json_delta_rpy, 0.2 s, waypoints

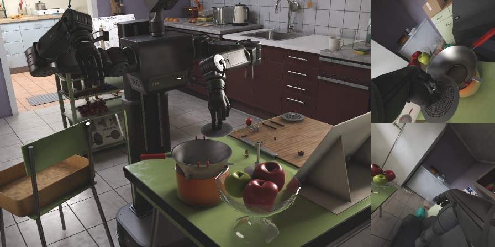R 522 -461 405, 25 -5 -97, 95 -17 26, 81, tips 13 -10 103, 18 89 104, 3 89 105, -11 90 102, -24 88 86. L 573 -99 198, -1 1 -100, -89 46 1, 8, tips 13 -29 104, 20 -47 106, 4 -52 105, -8 -35 47, -18 -35 43. Camera 1502 -818 671, -78 51 -37, 56 83 -4

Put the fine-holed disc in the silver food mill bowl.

{"right": {"position": {"x": -0.2, "y": 0.2, "z": 0.2}, "rotation": {"roll": -0.1, "pitch": 0.0, "yaw": 0.1}, "thumb": {"thumb_x": -0.1, "thumb_y": 0.0, "thumb_z": 0.0}}, "left": {"position": {"x": 30.9, "y": -61.7, "z": 14.5}, "rotation": {"roll": -0.6, "pitch": -0.8, "yaw": -1.5}, "grip": 0.00, "thumb": {"thumb_x": 2.7, "thumb_y": -16.3, "thumb_z": -6.4}, "index": {"index_x": -2.1, "index_y": 10.3, "index_z": -4.0}, "middle": {"middle_x": 0.2, "middle_y": 7.4, "middle_z": -3.0}, "ring": {"ring_x": -0.5, "ring_y": -0.6, "ring_z": -0.1}, "little": {"little_x": 0.3, "little_y": 0.0, "little_z": -0.1}}}
